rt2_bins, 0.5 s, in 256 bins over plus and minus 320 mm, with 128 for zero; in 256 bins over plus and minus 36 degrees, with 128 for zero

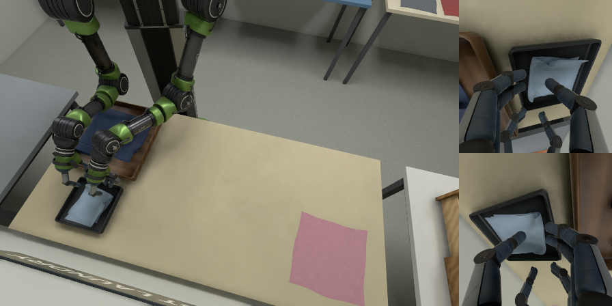R 510 -326 80, 27 4 -96, -82 53 -21, 30, tips 0 -24 145, 12 23 147, -12 23 147. L 557 -231 85, 14 -21 -97, 86 -45 22, 30, tips 0 24 146, 12 -23 146, -12 -23 147. Base. Camera 922 214 1016, -46 7 -88, 9 100 3

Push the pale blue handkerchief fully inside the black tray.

0 128 127 132 128 128 128 194 128 128 128 128 128 128 128 128 128 129 129 131 129 132 128 194 128 128 128 128 128 128 128 128 128 128 128 128
